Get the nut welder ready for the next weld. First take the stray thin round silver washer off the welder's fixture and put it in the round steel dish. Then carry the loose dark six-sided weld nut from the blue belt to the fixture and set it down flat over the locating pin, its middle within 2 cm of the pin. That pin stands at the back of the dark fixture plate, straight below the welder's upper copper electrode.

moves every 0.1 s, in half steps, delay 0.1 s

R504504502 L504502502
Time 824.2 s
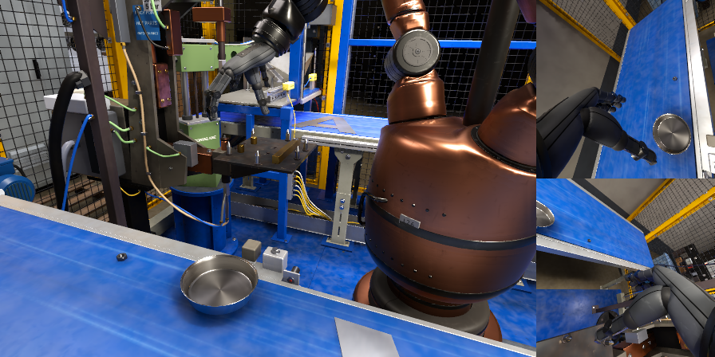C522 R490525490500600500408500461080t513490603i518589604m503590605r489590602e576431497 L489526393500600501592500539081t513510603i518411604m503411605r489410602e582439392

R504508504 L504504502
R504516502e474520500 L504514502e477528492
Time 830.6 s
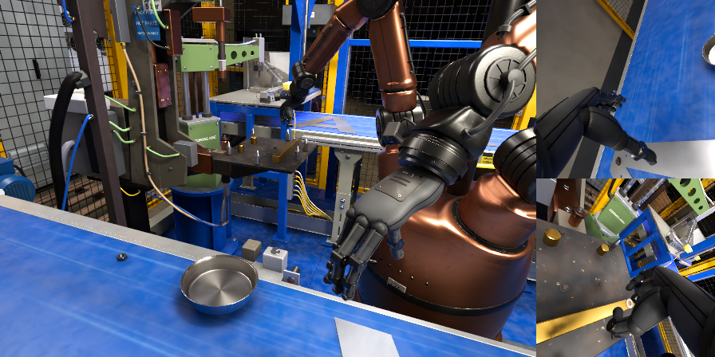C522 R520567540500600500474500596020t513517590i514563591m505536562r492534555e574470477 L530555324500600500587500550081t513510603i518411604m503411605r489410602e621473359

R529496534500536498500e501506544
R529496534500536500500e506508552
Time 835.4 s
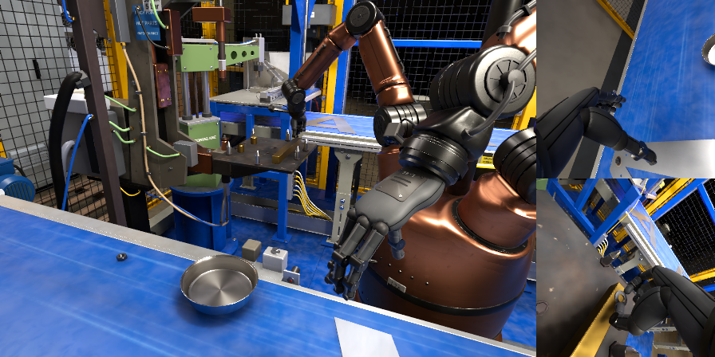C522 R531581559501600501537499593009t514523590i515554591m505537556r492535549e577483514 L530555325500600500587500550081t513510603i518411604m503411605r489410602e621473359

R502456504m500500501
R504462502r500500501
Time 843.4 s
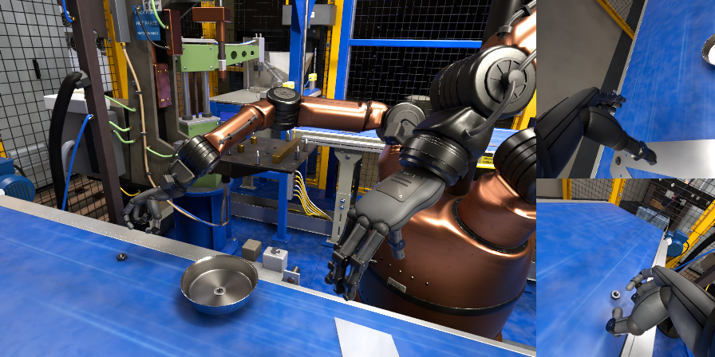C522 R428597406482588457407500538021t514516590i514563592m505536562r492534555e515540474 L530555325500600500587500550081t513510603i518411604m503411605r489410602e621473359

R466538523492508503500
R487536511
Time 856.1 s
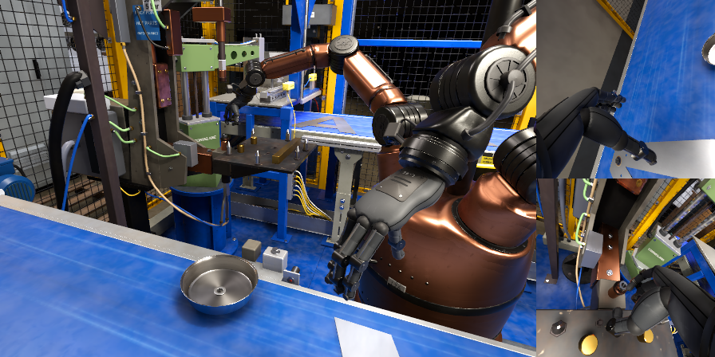C522 R469569546494598480445514582021t514516590i514562592m505537562r492534555e565504531 L530555325500600500587500550081t513510603i518411604m503411605r489410602e621473359

R520490470504498478500
R516494479503498484500
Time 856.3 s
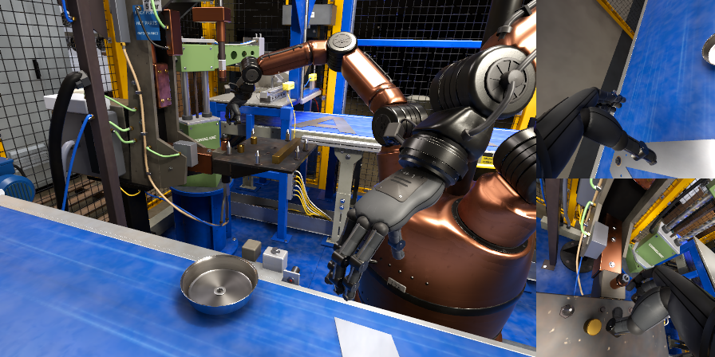C522 R472568543504598482446517582021t514516590i514562592m505537562r492534555e563502528 L530555325500600500587500550081t513510603i518411604m503411605r489410602e621473359

R513498487501498488500
R508498493
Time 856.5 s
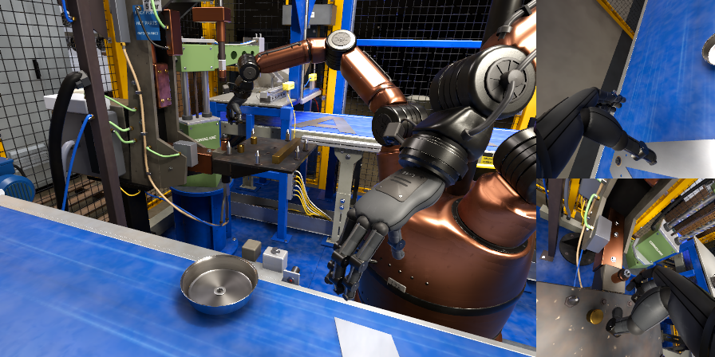C522 R473567541509598483446519582021t514516590i514562592m505537562r492534555e563502528 L530555325500600500587500550081t513510603i518411604m503411605r489410602e621473359

hold
hold
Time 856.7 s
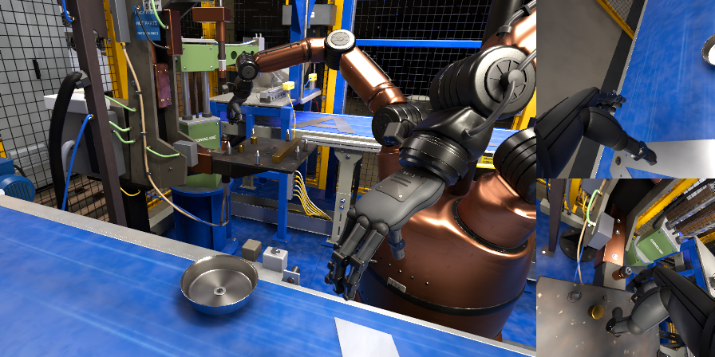C522 R474567540512598483446520582021t514516590i514562592m505537562r492534555e562501527 L530555325500600500587500550081t513510603i518411604m503411605r489410602e621473359

hold
hold
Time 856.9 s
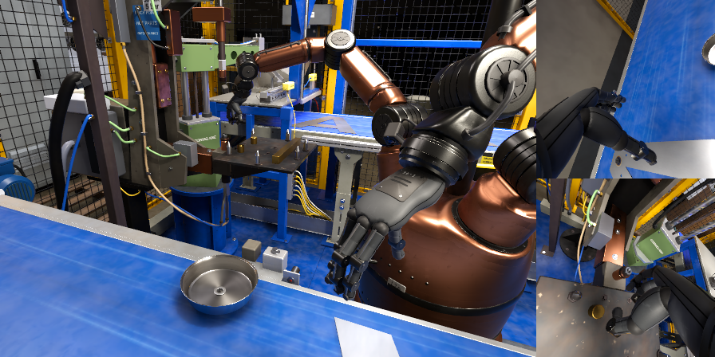C522 R474567540512598483446520582021t514516590i514562592m505537562r492534555e562501527 L530555325500600500587500550081t513510603i518411604m503411605r489410602e621473359

R504502502
hold
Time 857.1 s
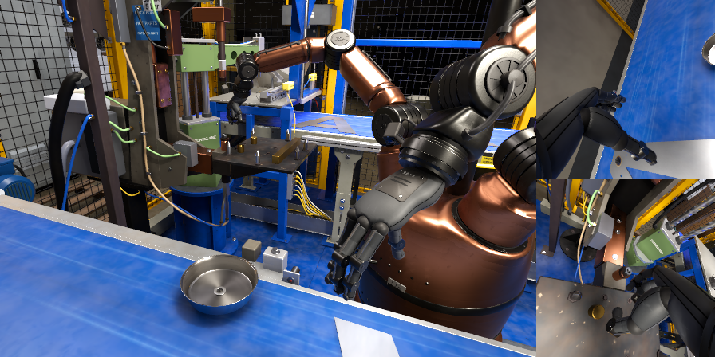C522 R474567540512598483446520582021t514516590i514562592m505537562r492534555e562501527 L530555325500600500587500550081t513510603i518411604m503411605r489410602e621473359

hold
R504502502
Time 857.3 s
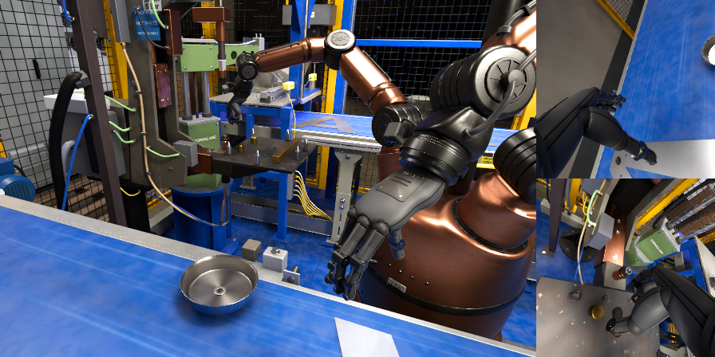C522 R474567540512598483446520582021t514516590i514562592m505537562r492534555e562501527 L530555325500600500587500550081t513510603i518411604m503411605r489410602e621473359

hold
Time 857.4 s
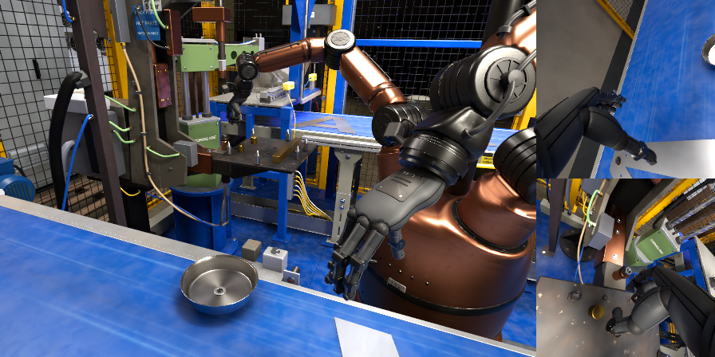C522 R474567540512598483446520582021t514516590i514562592m505537562r492534555e562502527 L530555325500600500587500550081t513510603i518411604m503411605r489410602e621473359

R504502502
done
